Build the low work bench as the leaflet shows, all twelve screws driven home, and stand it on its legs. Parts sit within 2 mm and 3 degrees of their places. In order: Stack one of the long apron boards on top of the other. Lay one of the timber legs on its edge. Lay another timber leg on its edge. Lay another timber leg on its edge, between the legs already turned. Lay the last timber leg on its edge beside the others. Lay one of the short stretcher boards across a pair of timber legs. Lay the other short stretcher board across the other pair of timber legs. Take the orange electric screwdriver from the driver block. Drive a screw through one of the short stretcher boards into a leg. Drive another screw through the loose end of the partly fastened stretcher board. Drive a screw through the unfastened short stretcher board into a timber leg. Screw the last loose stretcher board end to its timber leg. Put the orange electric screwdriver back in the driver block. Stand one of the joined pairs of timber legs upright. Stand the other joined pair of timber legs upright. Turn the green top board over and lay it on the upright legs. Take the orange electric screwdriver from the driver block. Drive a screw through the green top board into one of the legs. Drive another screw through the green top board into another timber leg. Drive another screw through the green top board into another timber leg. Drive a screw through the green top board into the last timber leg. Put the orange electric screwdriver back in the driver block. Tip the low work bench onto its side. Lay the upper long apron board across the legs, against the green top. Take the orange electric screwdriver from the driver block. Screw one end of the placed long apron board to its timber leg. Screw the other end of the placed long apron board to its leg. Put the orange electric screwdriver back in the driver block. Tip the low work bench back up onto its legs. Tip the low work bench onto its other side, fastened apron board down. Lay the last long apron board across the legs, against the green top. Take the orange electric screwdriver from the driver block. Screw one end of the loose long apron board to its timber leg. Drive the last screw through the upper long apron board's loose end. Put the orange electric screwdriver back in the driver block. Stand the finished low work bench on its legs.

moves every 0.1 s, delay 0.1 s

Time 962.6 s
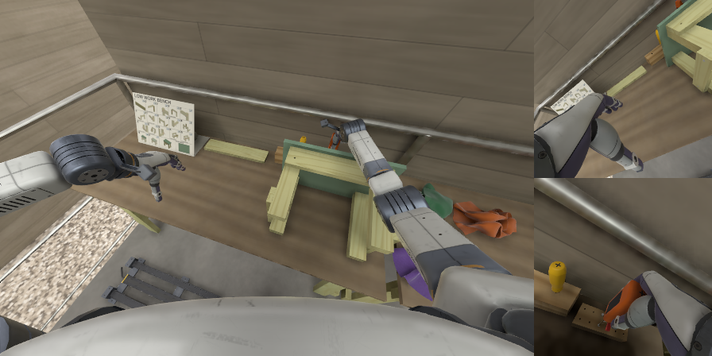C552 R577643413492599512540492591038t511517628i520569629m496569635r490543556l478542551e581595301 L426605330499600500476499403096t515512623i521394624m504393625r487393621l472396602e359552249 E500552

hold
hold
hold
hold
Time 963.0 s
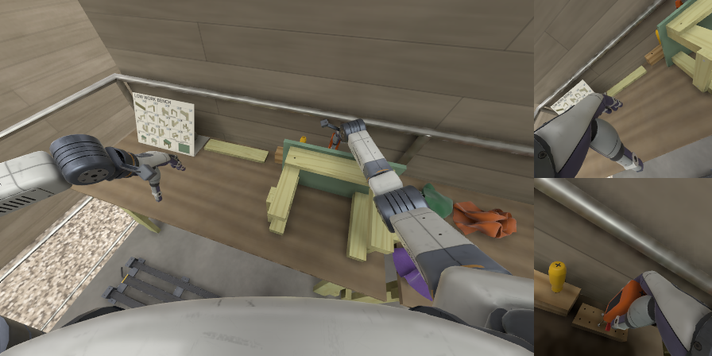C552 R577643413492599512540492591038t511517628i520569629m496569635r490543556l478542551e581595301 L426605330499600500476499403096t515512623i521394624m504393625r487393621l472396602e359552249 E500552

hold
hold
hold
hold
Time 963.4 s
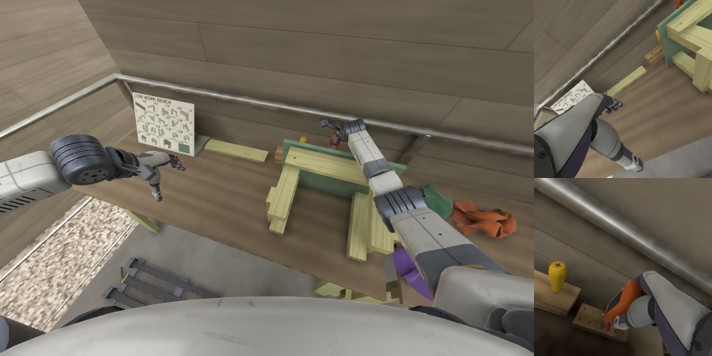C552 R577643413492599512540492591038t511517628i520569629m496569635r490543556l478542551e581595301 L426605330499600500476499403096t515512623i521394624m504393625r487393621l472396602e359552249 E500552

R501503499
R501501499
R501500499
R500499499
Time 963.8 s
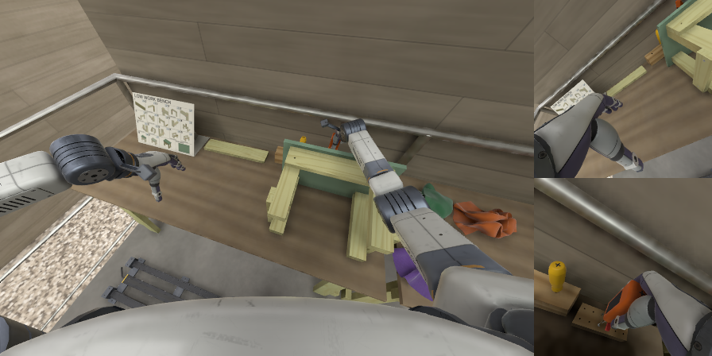C552 R577643412492599512540492591038t511517628i520569629m496569635r490543556l478542551e581595301 L426605330499600500476499403096t515512623i521394624m504393625r487393621l472396602e359552249 E500552

R500498499
R499497498
R499498499
hold
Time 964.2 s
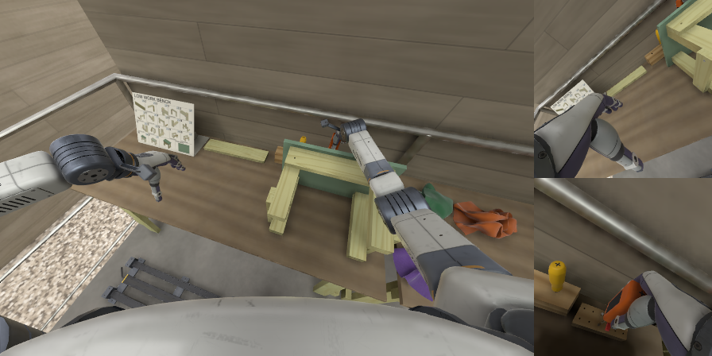C552 R577642412492599512540492591038t511517628i520569629m496569635r490543556l478542551e581596300 L426605329499600500476499403096t515512623i521394624m504393625r487393621l472396602e359551248 E500552

R499500500
R500501500
R500503500
R500504499
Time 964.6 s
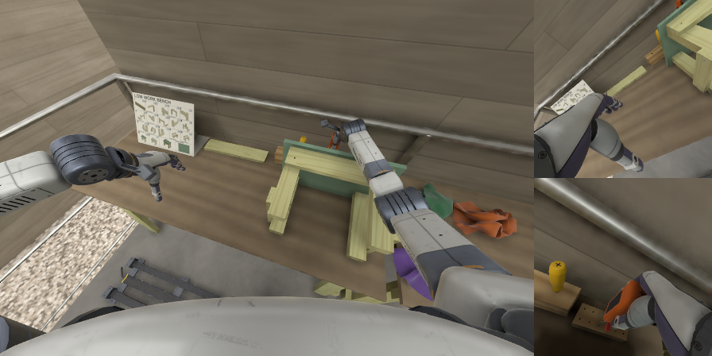C552 R577643412492599512540492591038t511517628i520569629m496569635r490543556l478542551e581596301 L426605330499600500476499403096t515512623i521394624m504393625r487393621l472396602e359552249 E500552

R500505499
hold
R501506500
hold
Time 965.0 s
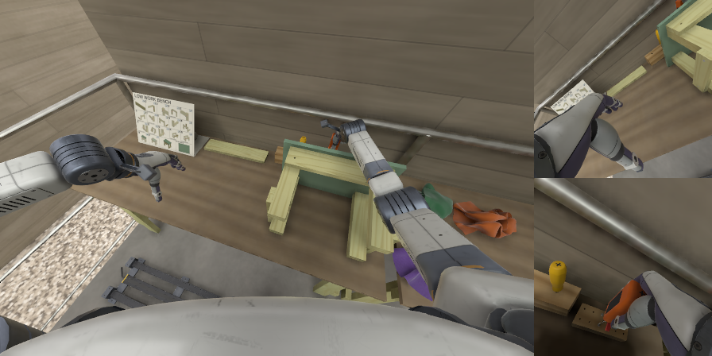C552 R577643412492599512540492591038t511517628i520569629m496569635r490543556l478542551e581596301 L426605330499600500476500403096t515512623i521394624m504393625r487393621l472396602e359552249 E500552

hold
hold
hold
hold
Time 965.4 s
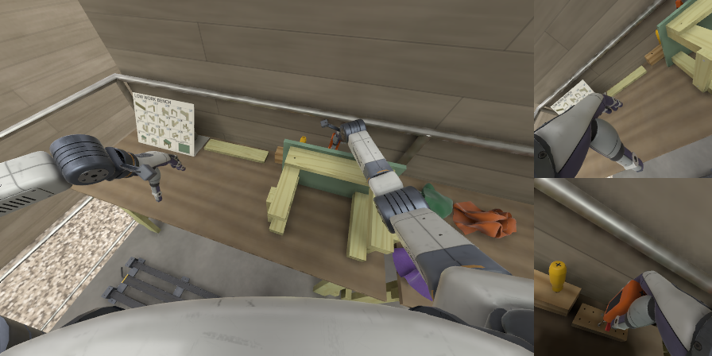C552 R577643412492599512540492591038t511517628i520569629m496569635r490543556l478542551e581596301 L426605330499600500476499403096t515512623i521394624m504393625r487393621l472396602e359552249 E500552

R501502499
R501499499
R501497499
R500495499
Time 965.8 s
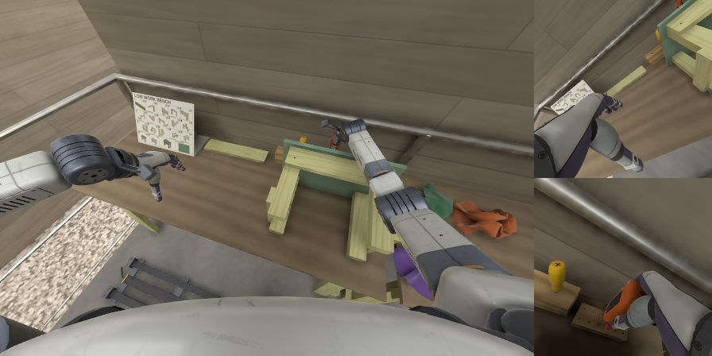C552 R578643412492599512540493591038t511517628i520569629m496569635r490543556l478542551e581596301 L426605330499600500476499403096t515512623i521394624m504393625r487393621l472396602e359552249 E500552

R500493499
R500491500
R500490500
R500488500
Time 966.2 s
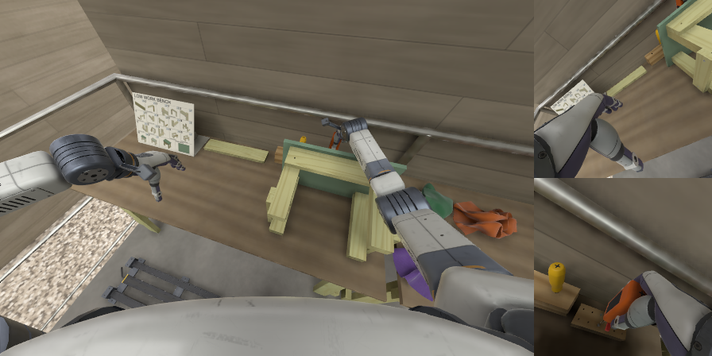C552 R578641412492599512540493591038t511517628i520569629m496569635r490543556l478542551e582596300 L426605329499600500476499403096t515512623i521394624m504393625r487393621l472396602e359551248 E500552

R500486500
R500485500
R499484500
R499483500
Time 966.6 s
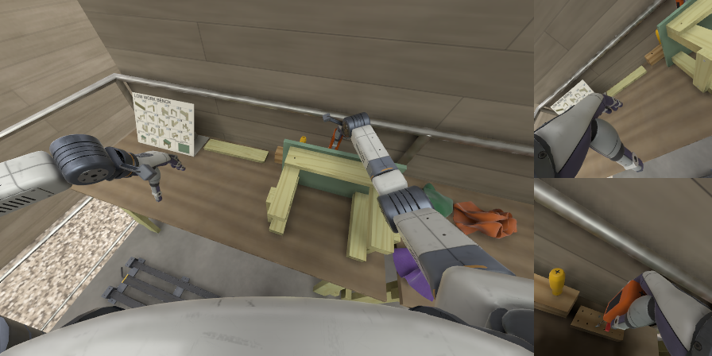C552 R577636412492599512540493591038t511517628i520569629m496569635r490543556l478542551e582595300 L426605329499600500476499403096t515512623i521394624m504393625r487393621l472396602e359551248 E500552

R500477500
R501471500
R500468499
R499470499
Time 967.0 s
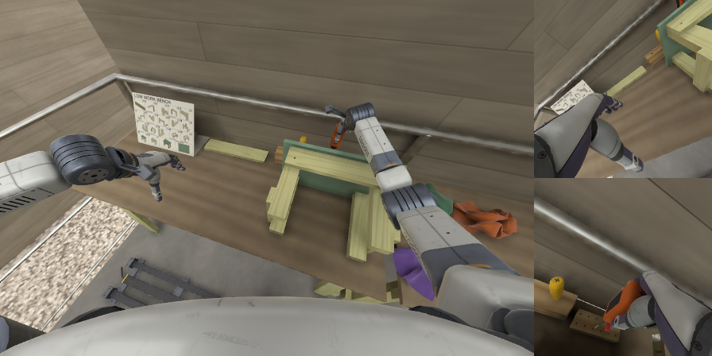C552 R578626412492599512540493591038t511517628i520569629m496569635r490543556l478542551e584593301 L426605329499600500476499403096t515512623i521394624m504393625r487393621l472396602e359551248 E500552

R499480499
hold
hold
hold
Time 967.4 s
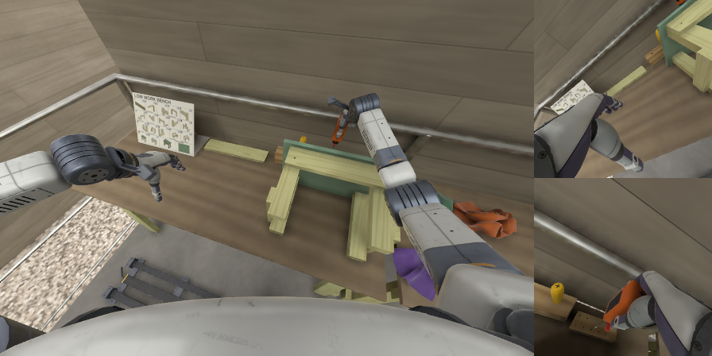C552 R577620412492599512540493591038t511517628i520569629m496569635r490543556l478542551e585591302 L426605330499600500476499403096t515512623i521394624m504393625r487393621l472396602e359551248 E500552

hold
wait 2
R498492498501499499500
R497484495501496499500
R493470492502492499500e513496496
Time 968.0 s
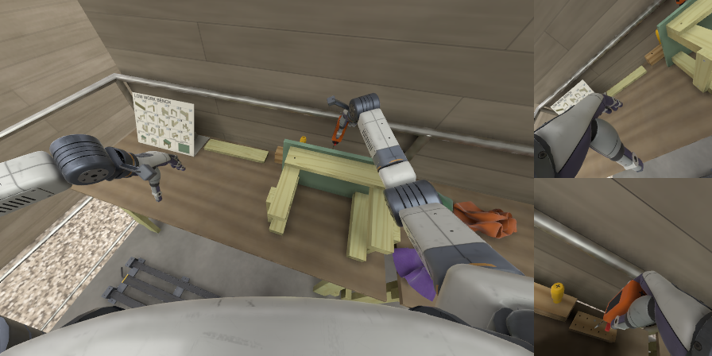C552 R577619411492599512540492591038t511517628i520569629m496569635r490543556l478542551e585591302 L426605329499600500476499403096t515512623i521394624m504393625r487393621l472396602e359551248 E500552

R490459489502488499500
R486448487502484499500
R486445486501482499500
R485442487501481499500
